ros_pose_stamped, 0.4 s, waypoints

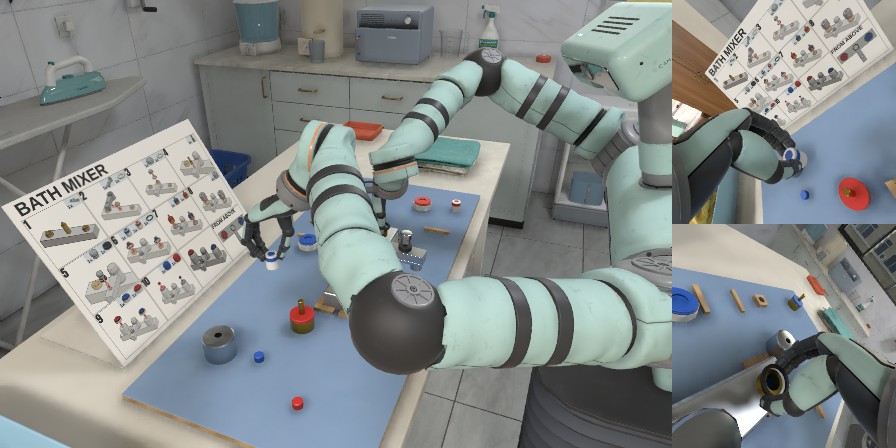R 547 -91 74, 1 0 -100, 39 -92 0, 37, tips 13 13 104, 20 63 105, 5 63 105. L 626 201 163, 0 0 -100, -97 -22 0, 14, tips 13 -27 104, 20 -53 105, 5 -53 105. Base. Camera 264 759 587, 36 -79 -50, -92 -40 -3
right_pose: {position: {x: 0.5472, y: -0.0905, z: 0.0737}, orientation: {x: 0.980, y: 0.198, z: 0.003, w: 0.001}}
right_gripper: {position: 0.0372}
right_thumb: {thumb_x: 0.0127, thumb_y: 0.0131, thumb_z: 0.1042}
right_index: {index_x: 0.0198, index_y: 0.0629, index_z: 0.1053}
right_middle: {middle_x: 0.0054, middle_y: 0.0630, middle_z: 0.1054}
left_pose: {position: {x: 0.6258, y: 0.2014, z: 0.1628}, orientation: {x: 0.782, y: -0.623, z: -0.001, w: 0.002}}
left_gripper: {position: 0.0136}
left_thumb: {thumb_x: 0.0131, thumb_y: -0.0269, thumb_z: 0.1041}
left_index: {index_x: 0.0196, index_y: -0.0529, index_z: 0.1048}
left_middle: {middle_x: 0.0052, middle_y: -0.0533, middle_z: 0.1052}
base: {forward: 0.0000, left: 0.0000, turn_left: 0.000}

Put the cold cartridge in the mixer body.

right_pose: {position: {x: 0.5471, y: -0.0909, z: 0.0689}, orientation: {x: 0.980, y: 0.198, z: 0.003, w: 0.001}}
right_gripper: {position: 0.0222}
right_thumb: {thumb_x: 0.0127, thumb_y: 0.0174, thumb_z: 0.1042}
right_index: {index_x: 0.0196, index_y: 0.0608, index_z: 0.1051}
right_middle: {middle_x: 0.0054, middle_y: 0.0603, middle_z: 0.1051}
left_pose: {position: {x: 0.6260, y: 0.2014, z: 0.1627}, orientation: {x: 0.782, y: -0.623, z: -0.001, w: 0.002}}
left_gripper: {position: 0.0000}
left_thumb: {thumb_x: 0.0133, thumb_y: -0.0365, thumb_z: 0.1013}
left_index: {index_x: 0.0192, index_y: -0.0492, index_z: 0.1037}
left_middle: {middle_x: 0.0055, middle_y: -0.0485, middle_z: 0.1039}
